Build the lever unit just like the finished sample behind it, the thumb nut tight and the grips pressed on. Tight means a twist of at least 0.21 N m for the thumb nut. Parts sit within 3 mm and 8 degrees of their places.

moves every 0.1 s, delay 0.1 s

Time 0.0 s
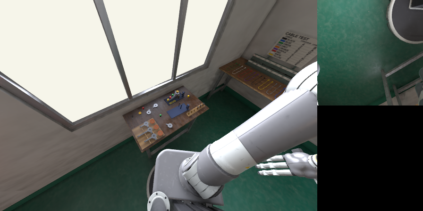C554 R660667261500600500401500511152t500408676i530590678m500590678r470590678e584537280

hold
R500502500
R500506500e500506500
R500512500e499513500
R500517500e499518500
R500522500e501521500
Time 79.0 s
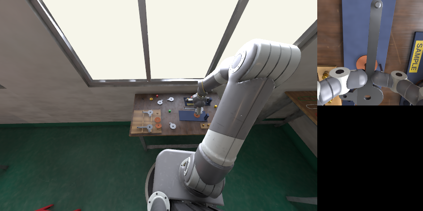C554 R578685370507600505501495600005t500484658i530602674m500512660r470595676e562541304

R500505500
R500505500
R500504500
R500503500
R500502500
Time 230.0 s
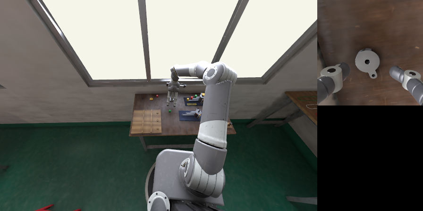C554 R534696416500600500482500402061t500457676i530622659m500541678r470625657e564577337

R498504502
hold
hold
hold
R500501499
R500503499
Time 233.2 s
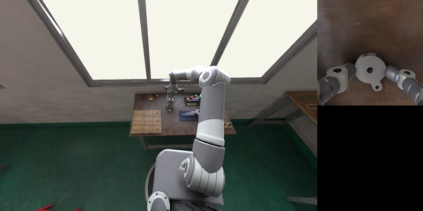C554 R533705417500600500483501401043t500466675i530607670m500532678r470608670e564582340

Ri500492505r500492505
R500498500i500492504r500492504
R500496500
R500494499t500518495m500473492
R500492500i500497501m500474492r500496501
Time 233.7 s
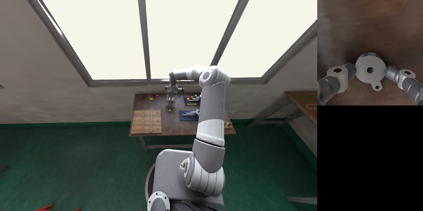C554 R533704416500600500483501401043t500466675i530597675m500533678r470598675e564581339

R500493500t500517495i500497501
R500495500m500474492r500498501
hold
Rm500475492
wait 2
R501497499
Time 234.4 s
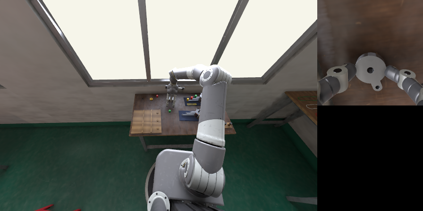C554 R533702417500600501483501401043t500466675i530594676m500533678r470595676e564580339

R501493498500501500500
R502488497500503500500
R504483496500505500500
R507477494500509500500
R509474491500512500500
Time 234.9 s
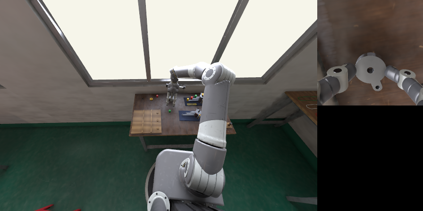C554 R535694414500600501474501403043t500466675i530594676m500533678r470595676e565574335

R511476488500514500500
R513483486499517501500e509483486
R516488486499518501500e510486487
R516491486499518500500e507486487
R515492485500518500500
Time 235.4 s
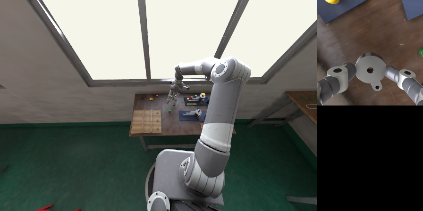C554 R542685407500600501445500416043t500466675i530594676m500533678r470595676e568564327

R515493486500517500500
R516493486499517500500
R516494486499518500500
R516494486500518500500
R515494486500517500500
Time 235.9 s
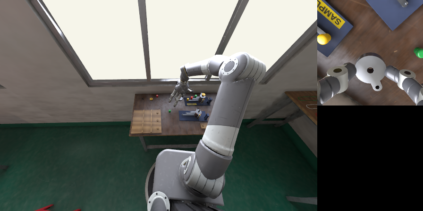C554 R551682399500600501420501440043t500466675i530594676m500533678r470595676e571556320

R515494486500517500500
R515494486499518500500
R515493486499518500500
R514494486500518500500
R515494486500517499500
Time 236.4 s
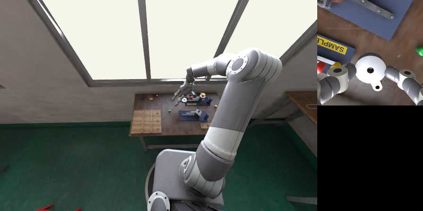C554 R559679391500600501404500471043t500466675i530594676m500533678r470595676e571550313

R516494485500517499500
R516494486500518500500
R516494486499518500500
R516494485499517500500
R517495484500518500500
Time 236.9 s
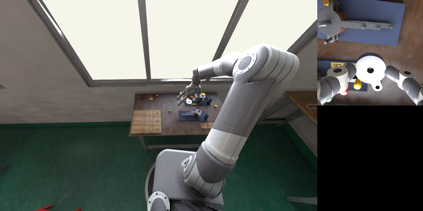C554 R568675383501600500400501504043t500466675i530594676m500533678r470595676e570544306

R520496483500518500500
R522498483500517500500
R523501484500514500500
R522503486500511500500
R521504487499509500500
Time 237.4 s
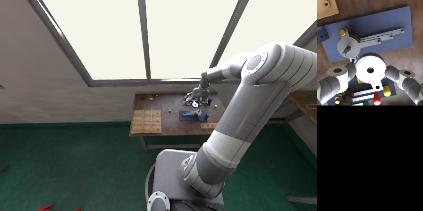C554 R580675375501600501406501534043t500466675i530594676m500533678r470595676e571541300

R519505489499507500500
R516504491500505500500
R513504493500503499500
R509502495500502499500
R505501497500502500500
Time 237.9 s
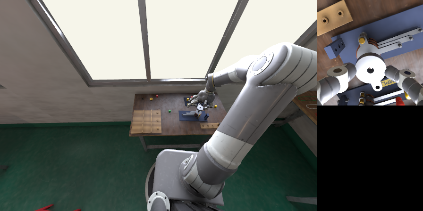C554 R588677370502600500409501542043t500466675i530594676m500533678r470595676e574541299

hold
hold
hold
R500501500
R500502500
R499503500
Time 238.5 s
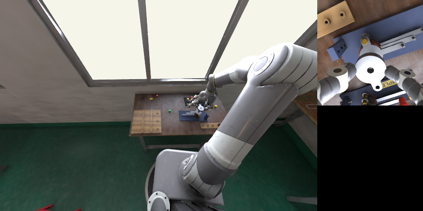C554 R588678370501600500410501543043t500466675i530594676m500533678r470595676e574541299

R499503500
R500505500
R500506500
R500506500
R500505500
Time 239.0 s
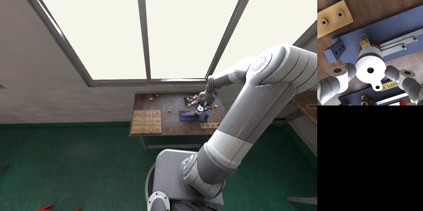C554 R588681370501600500410501543043t500466675i530594676m500533678r470595676e575542300

R500504500
R500504500
R500503500
hold
hold
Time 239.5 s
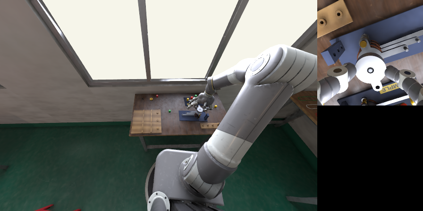C554 R588683370501600500410501543043t500466675i530594676m500533678r470595676e575543301

R500500500
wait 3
R500501499
hold
R500502500
R500503500
R500504500
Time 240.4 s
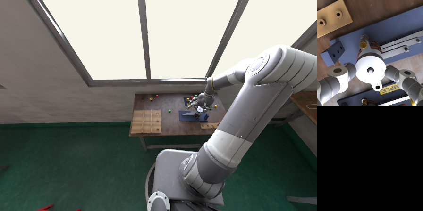C554 R588684370501600500410501543043t500466675i530594676m500533678r470595676e576544302

R500504500
R500504500
R500505500
R500506500
R500506500
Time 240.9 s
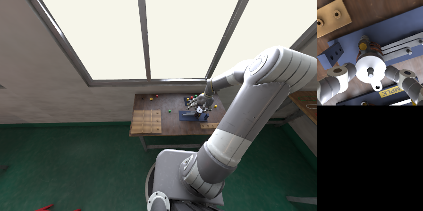C554 R588687370501600500410501543043t500466675i530594676m500533678r470595676e576545304

R500504500
R500503500
hold
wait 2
Rt500508498m500487497
R500500500t500499500m500499500
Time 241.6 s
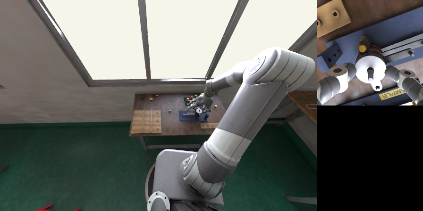C554 R588689370501600500410501543043t500466675i530594676m500533678r470595676e577546305

Rt500498500m500501500
Rt500497500m500502500
Rt500497500m500503500
Rt500497500m500503500
Rt500497500i500504498r500504498
Ri500515492r500516492
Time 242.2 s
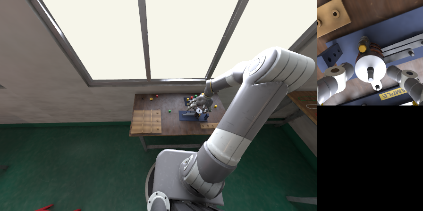C554 R588689370501600500410501543052t500462676i530595676m500537678r470595676e577546305

Rt500498500i500517491m500501500r500517491
Ri500516490r500516490
Ri500514490r500512491
Ri500512491r500512491
Rr500509493
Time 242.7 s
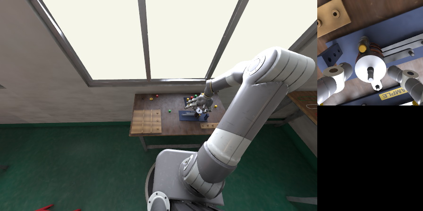C554 R588689370501600500410501543055t500460676i530619661m500538678r470619662e577546305

Ri500505496
Rr500502498
R500498500i500502498
R500496500r500501499
R499491499r500503497
R499485499
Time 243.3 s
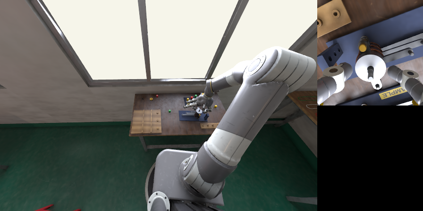C554 R588687370501600500410501543055t500460676i530624657m500538678r470622660e576545303

R495479498
R488475495r500504496
R479480491
R469491487500500501500
R466504486
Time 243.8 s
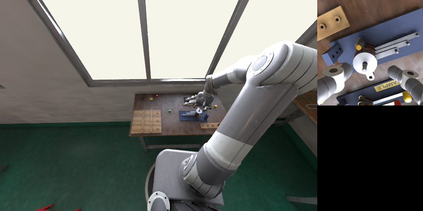C554 R581677367501600501410501543055t500460676i530624657m500538678r470622659e569538296

R468514486
R471520488
R475523490
R481525494
R489527497
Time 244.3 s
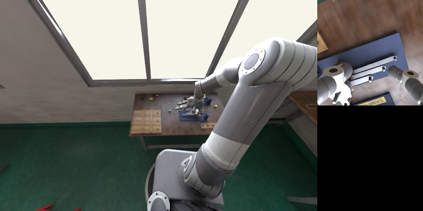C554 R565686360501600500410501543055t500460676i530624657m500538678r470622659e565539301

R495527500
R499526501
R500522502500500500500
R500515503
R500509502
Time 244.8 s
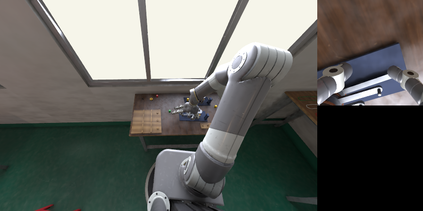C554 R563700360501600499410501543055t500460676i530624657m500538678r470622659e566546311

R501505501
hold
hold
R500500500
hold
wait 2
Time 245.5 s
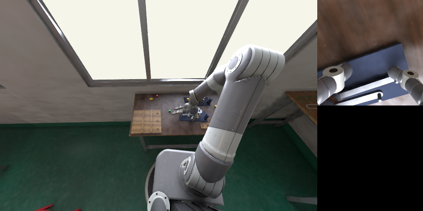C554 R563702361501600500410501543055t500460676i530624657m500538678r470622659e566547312

R500500501
R500500502
R500500502
R500500502
R500500503
R500499503
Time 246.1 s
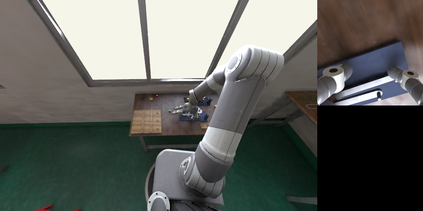C554 R563702362501600500410501543055t500460676i530624657m500538678r470622659e567548312

R501499503
hold
R500500501
hold
R500500501m500501500
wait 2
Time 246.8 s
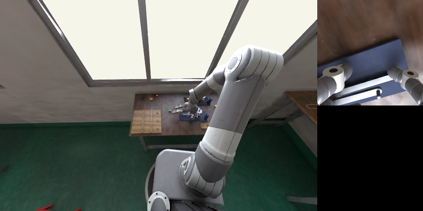C554 R563702363501600500410501543055t500460676i530624657m500538678r470622659e567548312

R500500499
R500498498
R499494497
R498490496
R496482497
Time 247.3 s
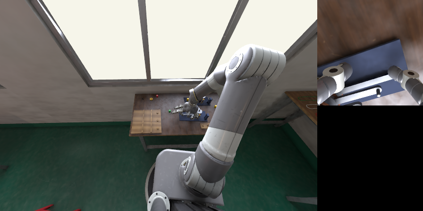C554 R563699362501600500410501543055t500460676i530624657m500539678r470622659e566546310

R492475500
R483475504500499500500
R474478509499497500500
R467483515499496500500
R464486517500495501500
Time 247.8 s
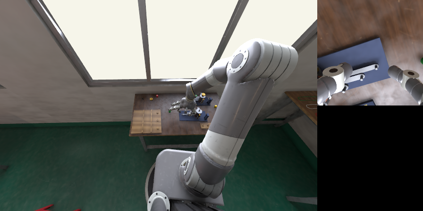C554 R552687366501600500408501540055t500460676i530624657m500539678r470622659e560540305

R467489516500495501500
R473491513500496500500
R481494509
R488497505500499500500
R495499501
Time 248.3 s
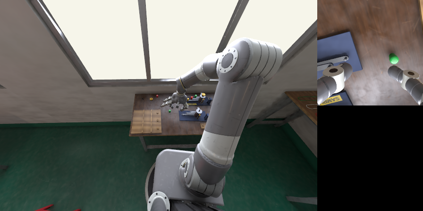C554 R539683372501600500406501534055t500460676i530624657m500539678r470622659e555541307

hold
hold
Rt500497502m500502501
Rt500485505m500515504
Rt500466505m500533504
Rt500454499m500544499
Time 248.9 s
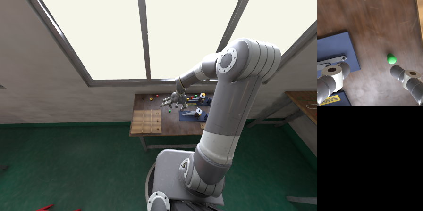C554 R538683372501600500406501534085t500446680i530624657m500554682r470622659e555541307

Rt500465497m500536496
hold
Rt500487496
Rt500492497
Rt500496498
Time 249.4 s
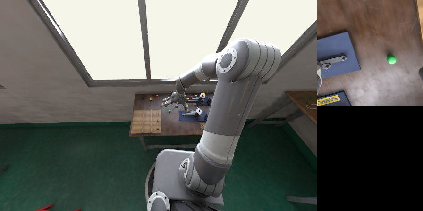C554 R538683372501600500406501534152t500408677i530624657m500590679r470622659e555541307

R498500502t500501500i500500501m500498501r500502498
R495500504500499500500t500504502i500496504m500492503r500499500
R488501507t500504500i500500501m500496500r500503497
R480502511500499500500i500501499
R473503516500499500500t500509499m500494498
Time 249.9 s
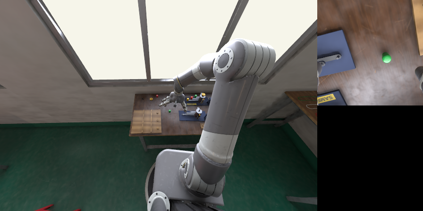C554 R533683375501600500406501533148t500413677i530624658m500584680r470620661e553543310

R468503520500498500500t500509499i500501499m500492499
R465504521t500509499m500491499
R464503521500498500500t500508499m500490499
R464503522t500507499m500490499
R464503522501498501500t500506500m500489500
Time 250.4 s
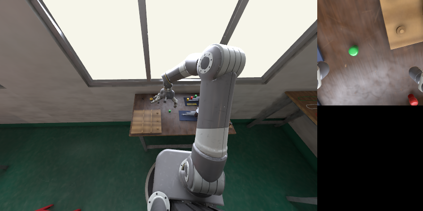C554 R514685387501600499405501530121t500425676i530623659m500569678r470621660e545550320

R464503522501498501500t500507500m500488500
R464503522501498500500t500507500m500488500
R464503522501498500500t500508500m500488500
R465503522500498500500t500509500m500488500
R466503521500498501500t500509500m500488495
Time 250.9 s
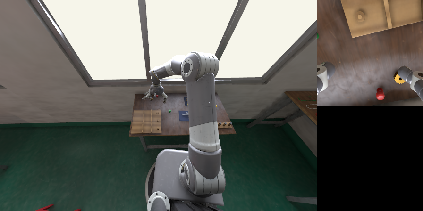C554 R494687399501600499404501526093t500435676i530623659m500552678r470621660e534561329

R466504520501498501500t500509500m500488490
R469505519t500509500m500487483
R473507517501499500500t500509500m500489487
R477509514t500509499m500489492
R479510512t500511493m500491498
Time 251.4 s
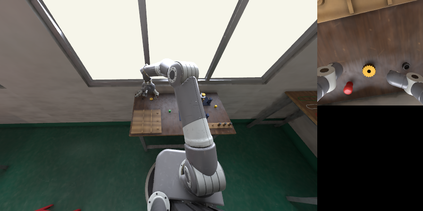C554 R478690409501600499403501524061t500447676i530623659m500532661r470621660e524573336

R481510511t500512488m500494499
R484510510t500512484
R485510509t500512487m500498500
R485511509t500509492
R484511509t500507497
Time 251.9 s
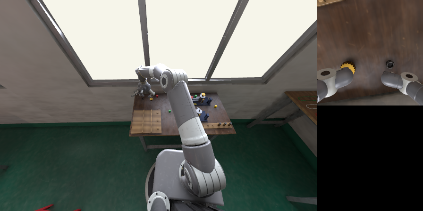C554 R469696415501600500403501524035t500467658i530623659m500525660r470621660e517585339

R485511509t500506500
R486510508t500494504m500498500
R488509507t500503501m500500501r500505496
R490506506m500501500
R494504504m500501500
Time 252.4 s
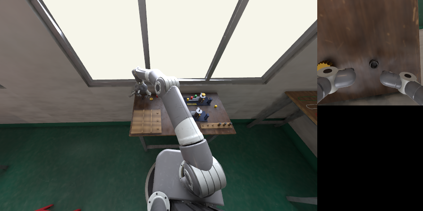C554 R462701419501600500403501524031t500470658i530623659m500525660r470624658e510596341

R497502502r500501499
hold
hold
R500499500500499500500
hold
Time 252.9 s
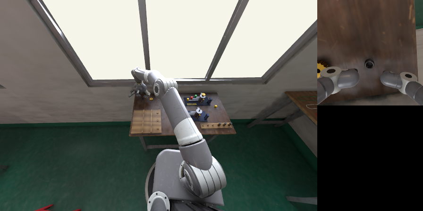C554 R461701419501600500403501524029t500473658i530623659m500525660r470625657e510597341

hold
R500501500
R500503500
R500506499
R500508499
R501510499
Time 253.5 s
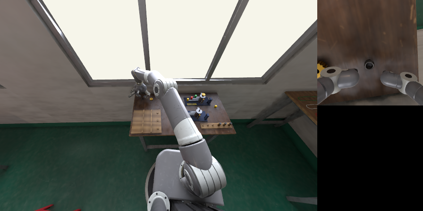C554 R461703419501600500403501523029t500473658i530623659m500525660r470625657e509598342

R501511499
R500510500
R500507500
R500505500
R500503500
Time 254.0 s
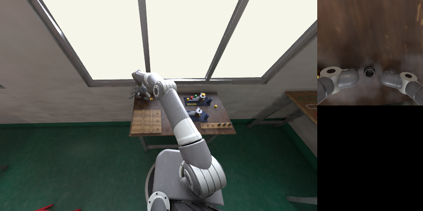C554 R461708419501600500403501523029t500473658i530623659m500525660r470625657e509601342

R500502500
hold
R501501500
hold
R500500500
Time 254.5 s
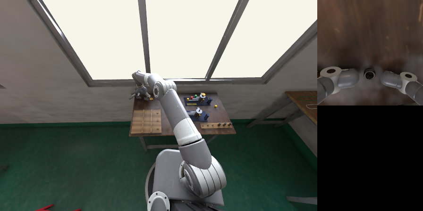C554 R461709419501600500403501523029t500473658i530623659m500525660r470625657e509601342

hold
Rt500503500m500496500
Rt500511500m500490500
Rt500501500i500501499m500497499r500498502
Rt500501500i500502498m500498500r500499500
Rt500502500m500496500
